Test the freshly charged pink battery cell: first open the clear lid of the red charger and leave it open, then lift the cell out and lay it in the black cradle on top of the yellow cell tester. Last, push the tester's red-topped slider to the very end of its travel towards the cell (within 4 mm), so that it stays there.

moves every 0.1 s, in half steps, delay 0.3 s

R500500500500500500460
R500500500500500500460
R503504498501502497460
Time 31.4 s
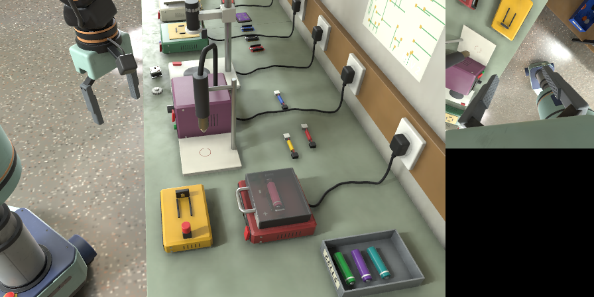C545 R451606382500600500441500419080e371499399

R508508494502504496500
R512514489504506492467
R519522485506508491500
R524528481506512488500
R530534480510514486500
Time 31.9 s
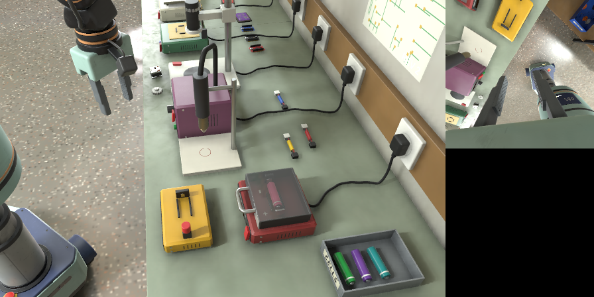C545 R451607381501600501440502420034e371500398

R536538478510516483500
R541544474512518479500
R545548474514520478500
R550552473515522475500
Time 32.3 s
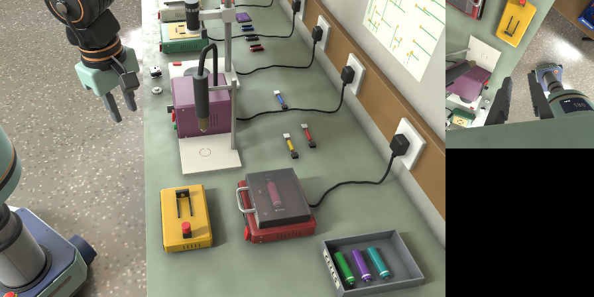C545 R456613378509599506435510425026e374502395

R552554474515524475500
R555556477516526474500
R556556476516526474500
R557554478517526471500
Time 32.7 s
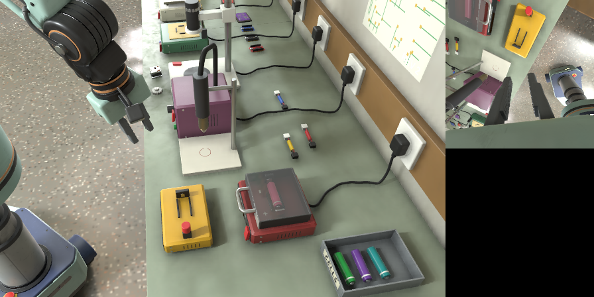C545 R465622373523596512428525435026e379507387

R557552480517526471500
R556548483517526471500
R556542486515524473500
R554538490515524473500
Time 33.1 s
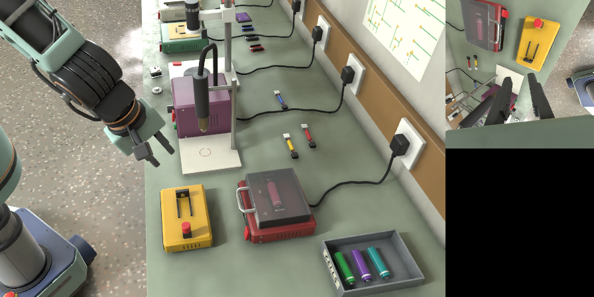C545 R474631370538591516425541449026e383513378

R553536495515522475500
R549532498515522475500
R547528497514520478500
R539522497512518479500
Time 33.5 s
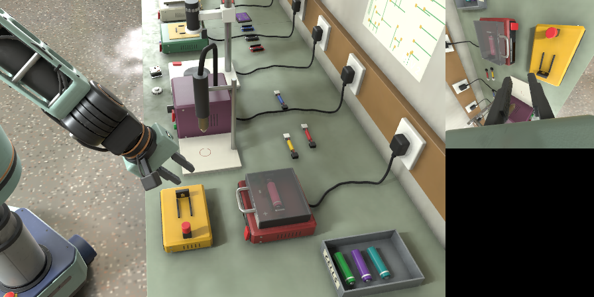C545 R485640367557580517426559467026e384526357

R534518501509516482500
R531516503509514484500
R527514504508512487500
R518508502506508491500
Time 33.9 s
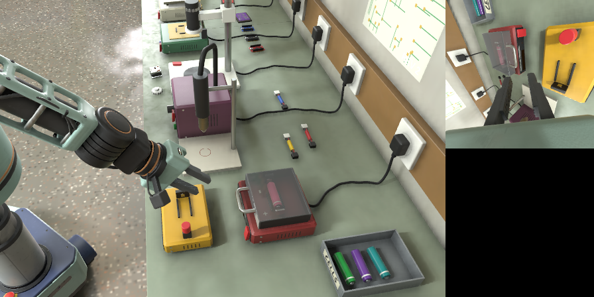C545 R493646366569571515431570481026e382542341

R511504502503504493500
R507500503502502496500
R501500502
R499500498
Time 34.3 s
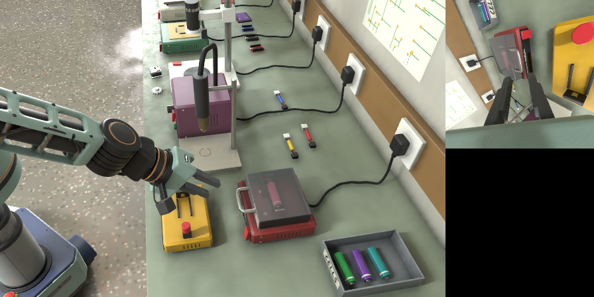C545 R497648366575565513436576489026e381552334

hold
hold
R500498500
hold
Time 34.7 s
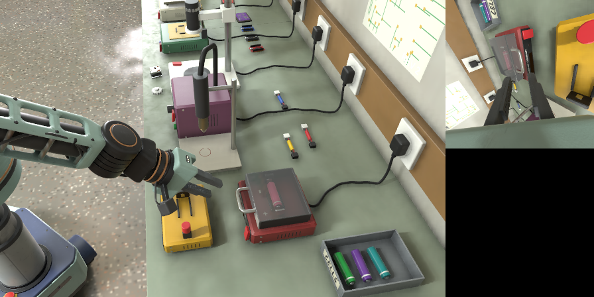C545 R498649367575564513436577490026e381553334

hold
R499498503
hold
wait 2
R500498500500500500492
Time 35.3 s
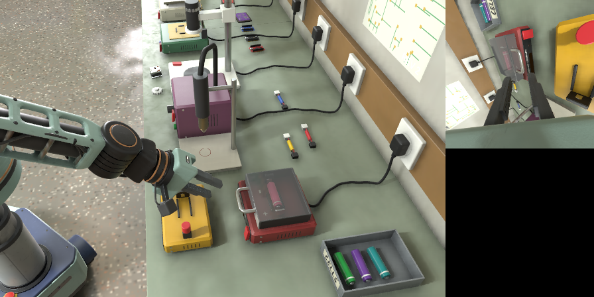C545 R498649367575564513436577490026e381553334

R500500500
R503504501
R507510503
R512514504
R518518505
R522522504499502498500
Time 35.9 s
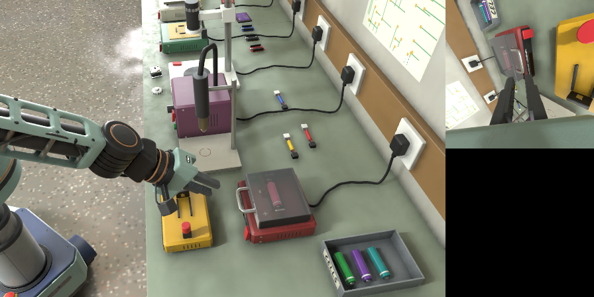C545 R499649367575564513436577490018e382554334

R525524505
R528526505
R531526506
R532526507
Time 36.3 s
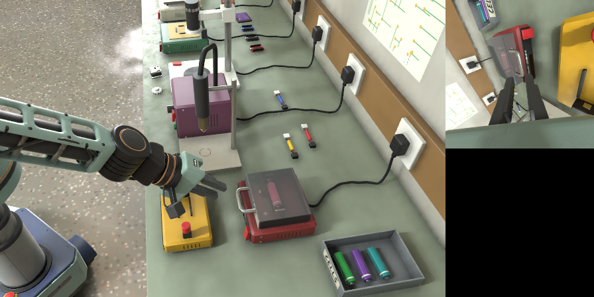C545 R502653368576564513437577490018e385558335

R531526506
R529522504
R527520504500502500500
R522518504
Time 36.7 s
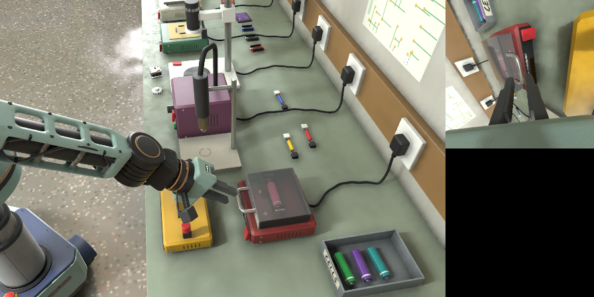C545 R508658369576564512437577490018e390563338

R517512503
R508508502500500500492
R504504499
R502502499
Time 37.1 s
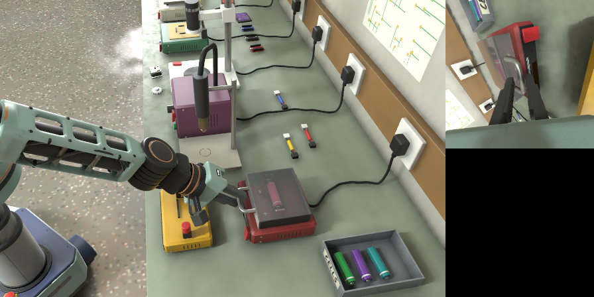C545 R512662369576564512437577491018e394567341

hold
R501502502
R501500502
hold
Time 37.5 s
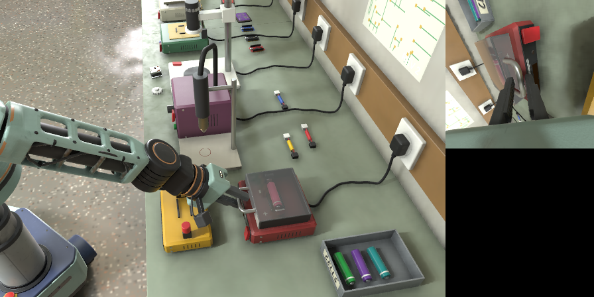C545 R513663369576564512437577491010e394567341

R501498502
hold
R501500502
R502500499
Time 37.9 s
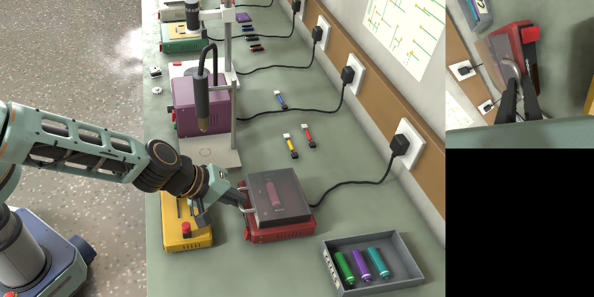C545 R513663370576564512437577491009e395568342

hold
hold
R502494499
R501490502
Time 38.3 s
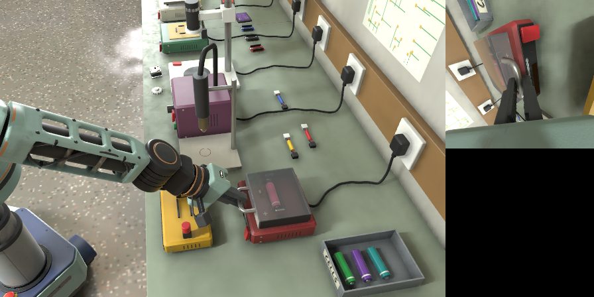C545 R513663369576564512437577491010e395568342

R501482502
R502476503
R505468504
R508460504
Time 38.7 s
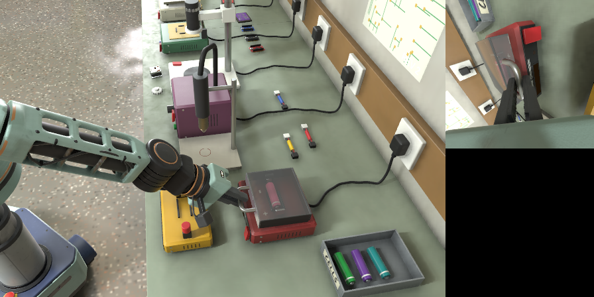C545 R514662369576564512437577491010e395567342

R509458503
R511458502
R513460501
R516460501
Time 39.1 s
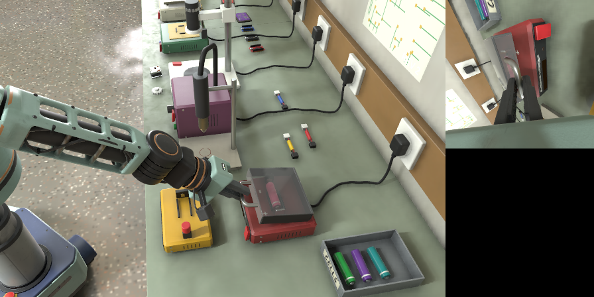C545 R515655370576564512437577491010e395560345

R514466500
R513470501
R510480500
R507486500
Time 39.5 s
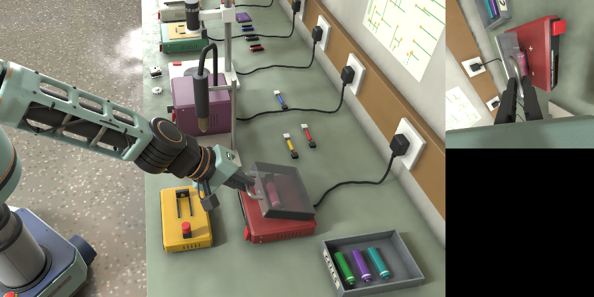C545 R518649370576564512437577491010e397554350

hold
hold
hold
R501494502
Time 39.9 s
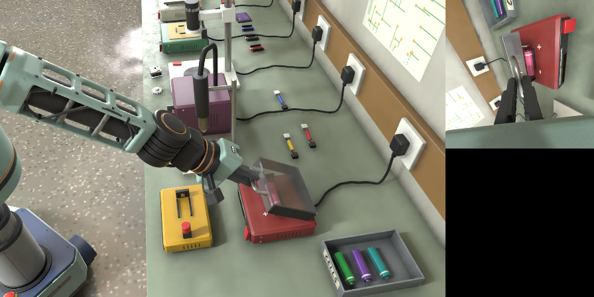C545 R519646370576564512437577491010e398552352

R505490504
R509486503
R514484503
R519480504
R525478505
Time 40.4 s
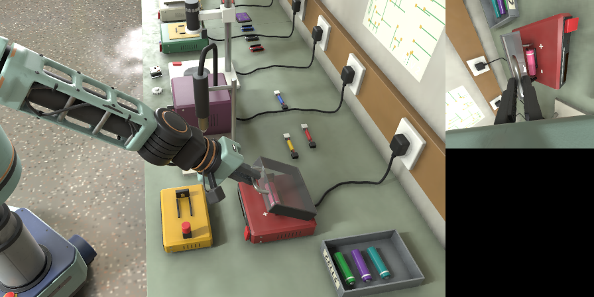C545 R520645370576564512437577491009e398551354

R531474506
R535472505
R541470506
R543470507
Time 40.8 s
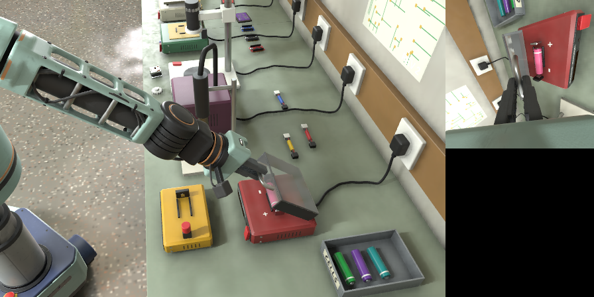C545 R524641371576564512437577491009e401548360

R546472507
R549474508
R552480508
R552484508
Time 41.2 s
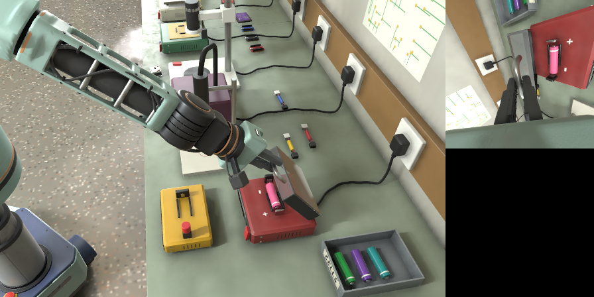C545 R532636372576564512437577491009e406547371

R552488508
R549490508
R543494507
R539496504
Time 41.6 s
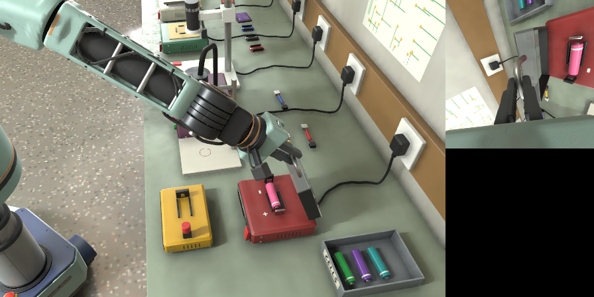C545 R541633373576564512436577491009e412553381

R532498505
R527498504
R519498504
R514498503
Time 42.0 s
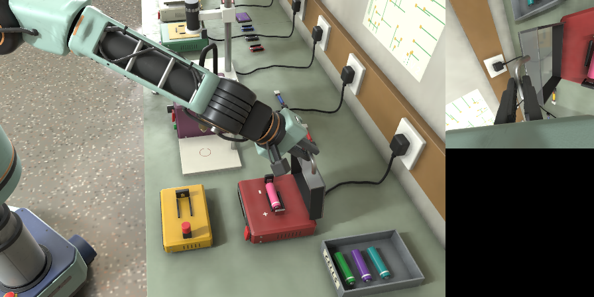C545 R549632374576564512436577491009e416562387

hold
hold
hold
R504498502
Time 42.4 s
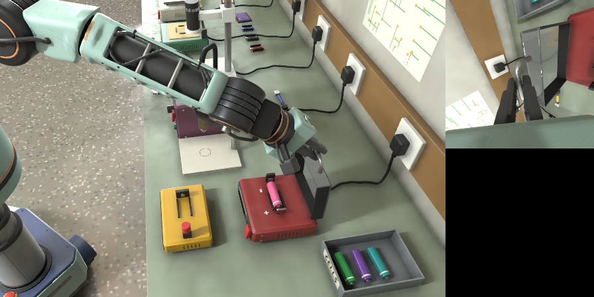C545 R551633375576564512436577491010e417566388

R507498503
R509498503
R514498503
R516500501
R517500503
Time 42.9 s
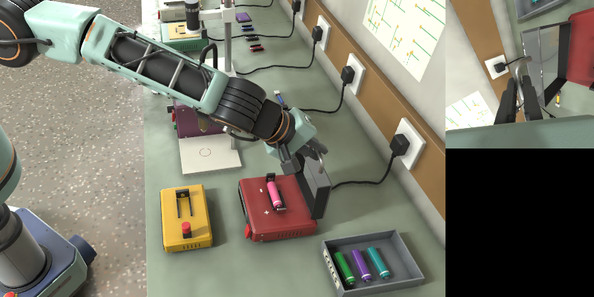C545 R552633375576564512436577491010e418568388

R517500503
R515500504
R512500504
R509500503
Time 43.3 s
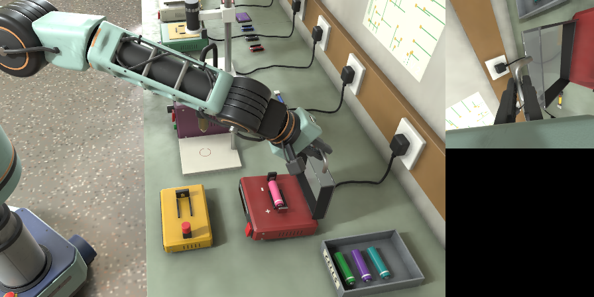C545 R554633375576564512436577491010e419575389

hold
hold
hold
hold
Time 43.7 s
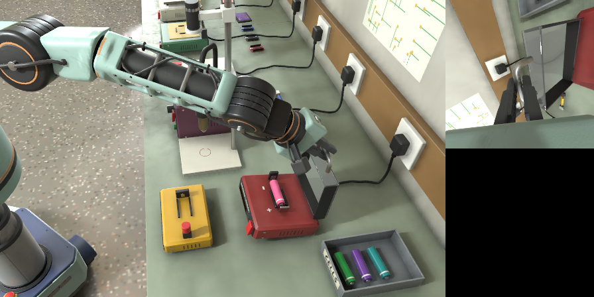C545 R556634376576564512436577491010e419582389

hold
R498498501
R496496501
R494496499
R493496497
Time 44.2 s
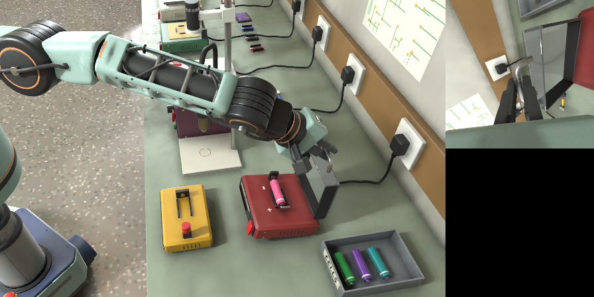C545 R556634376576564512436577491010e419582389

R491496497
R488494496
R485494496
R486494497
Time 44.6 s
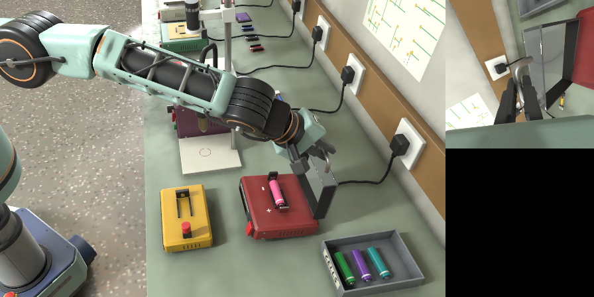C545 R555634376576564512436577491010e419577389

R486494497
R486494497
R488496496
R488496496
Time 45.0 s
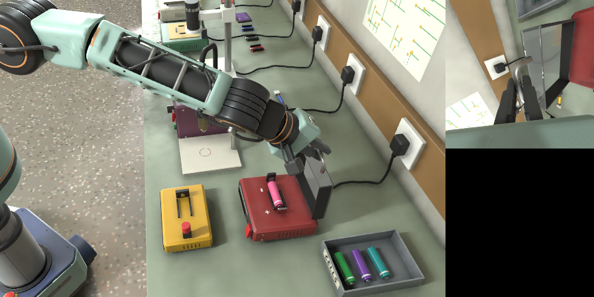C545 R553633375576564512436577491010e418570388

R489496495
R489496495
R491496494
R492496496
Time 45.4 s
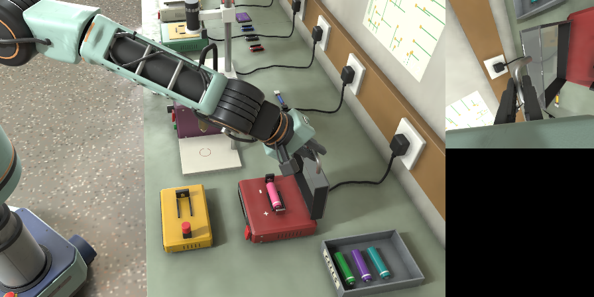C545 R550633375576564512436577491010e417565387

hold
hold
R498500501
hold
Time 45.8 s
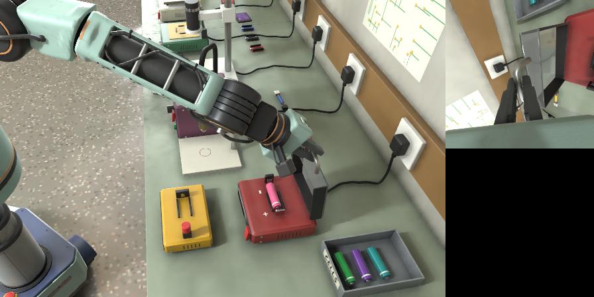C545 R549633374576564512437577491010e416563386

hold
hold
R498500501500500500506
hold
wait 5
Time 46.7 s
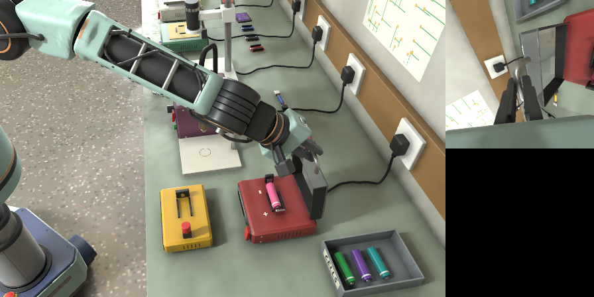C545 R549633374576564512437577491014e416563387

R497496499
R494494499
R492490498
R487486499
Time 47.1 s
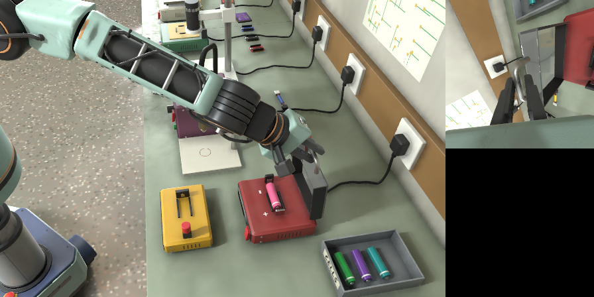C545 R549633374576564512437577491016e416563386

R482482498
R476480497500500500512
R469476494
R464474493
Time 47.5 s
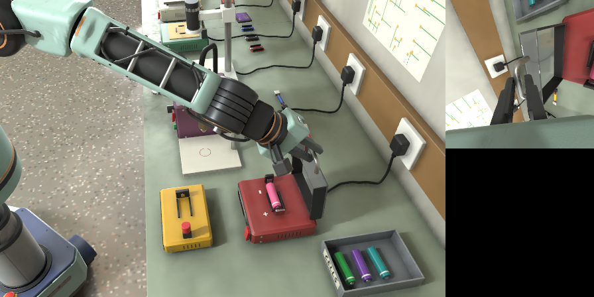C545 R548632374576564512437577491016e415560386

R459474494
R461480496e476452490
R473490496
hold
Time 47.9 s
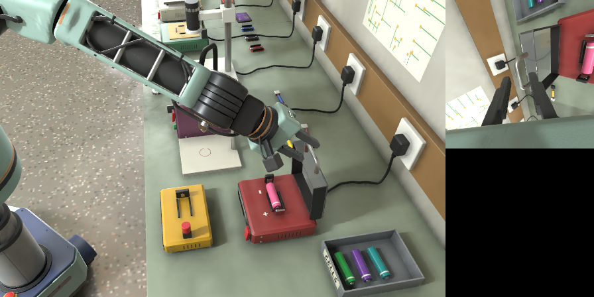C545 R542627373576564512437577491027e411549382

hold
hold
hold
R497500502499500503500
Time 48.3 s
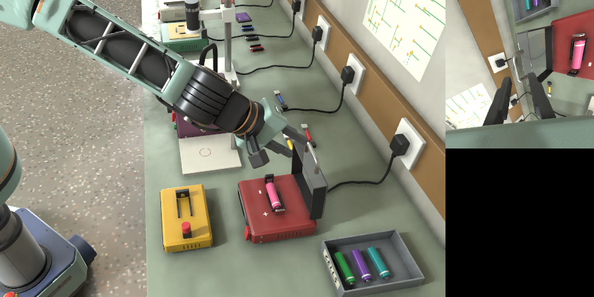C545 R537626373576564512437577491028e408545382

R494504502
R486510505498500508500
R480516506498500511500
R476522507497500517500
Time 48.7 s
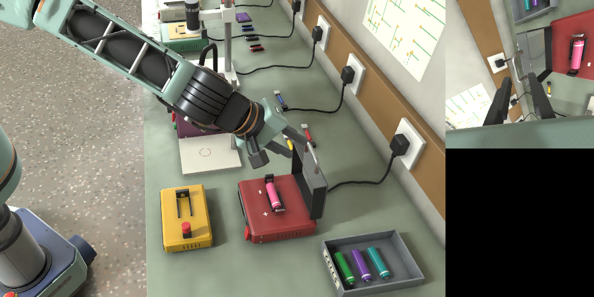C545 R537626373575565512436576491028e409545383

R472528509497500517500
R471536510498500521500
R469540514497500524500
R470544513495500528500
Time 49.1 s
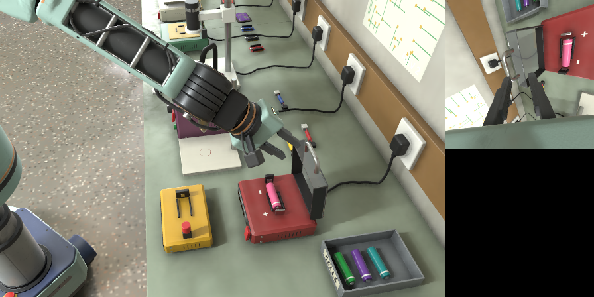C545 R533630374569571511430570490028e409544388

R472548512495498528500
R476552511495498528500
R481556511495500528500
R484554511495500528500
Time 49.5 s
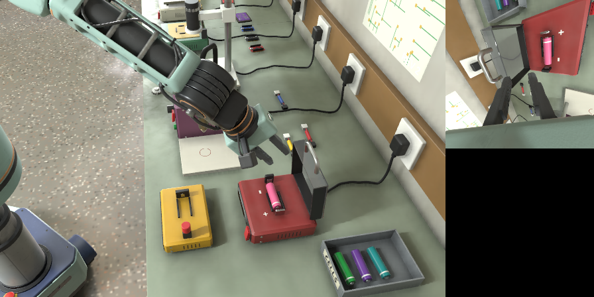C545 R528638376557582509419558488028e412547395

R487554509496500527500
R490550507497500524500
R495548506498500521500
R498540508497500517500
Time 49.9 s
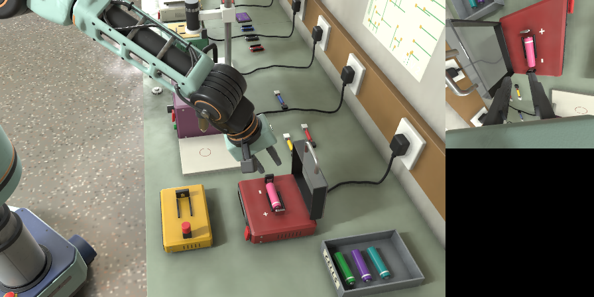C545 R525648378542590507411543486028e416557400

R499534506497498514500
R501524504498500511500
R499516503
R498508501499500503500
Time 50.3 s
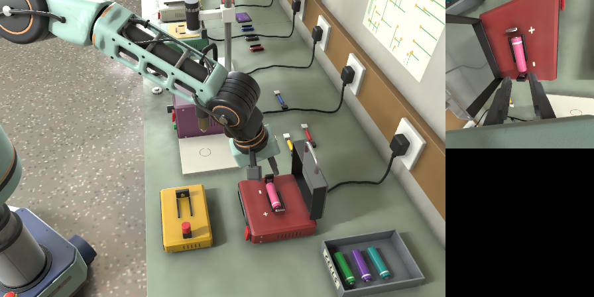C545 R524655379532595506407533486028e419566400

hold
hold
R500500500
hold
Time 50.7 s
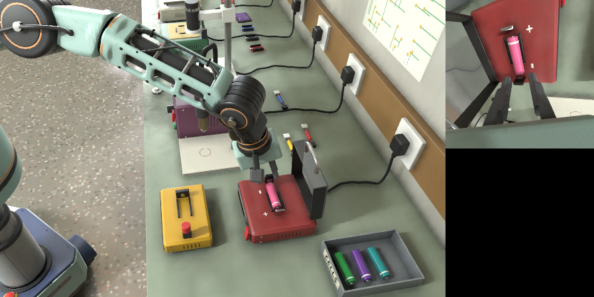C545 R524658380528596505405529485028e420573400

R500500500500500500495
R500502500
R502504499
R504510499
R504514499
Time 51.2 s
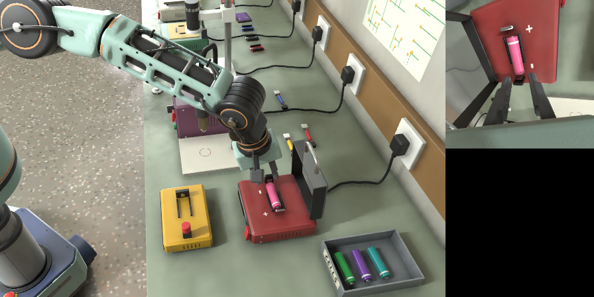C545 R524658380528596505405529485021e420573400

R507518500
R506520498
R507522500
R507520500
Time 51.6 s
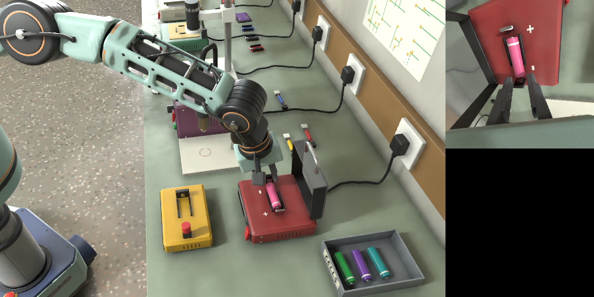C545 R525660380528596505405529485023e420576399

R506514501
R504508499500500500490
R502506499
R502504499
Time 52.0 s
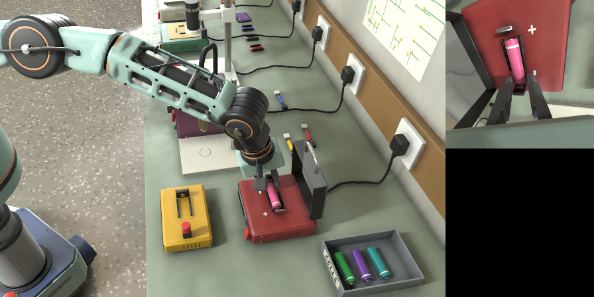C545 R526664379528596505405529485023e421581397

hold
R502502499
hold
hold
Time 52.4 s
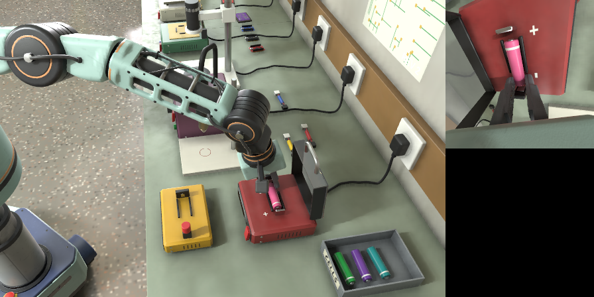C545 R527665379528596505405528485016e421585396

hold
R498500501
R498496501
R497488499
R497480499
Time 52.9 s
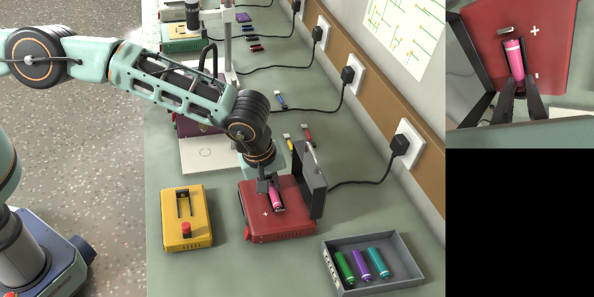C545 R527665379528596505405529485016e421586396

R497472499
R496468501
R492468498
R490470500
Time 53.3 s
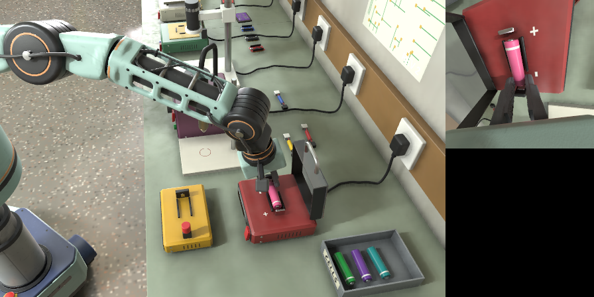C545 R527663379528596505405529485016e421582397

R490474500
R490480500
R492486498
R494490499
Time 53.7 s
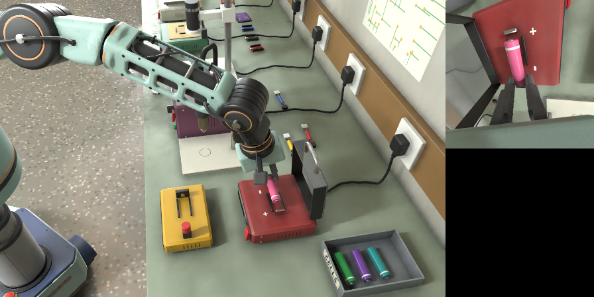C545 R525657379528596505405529485016e420575398

hold
R497498499
hold
hold
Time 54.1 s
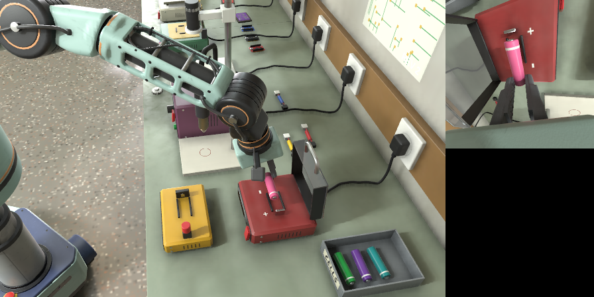C545 R524656379528596505405528485016e420572399

hold
R494498499
R487496499498500501500
R476492497499500503500
R465490495499500506500
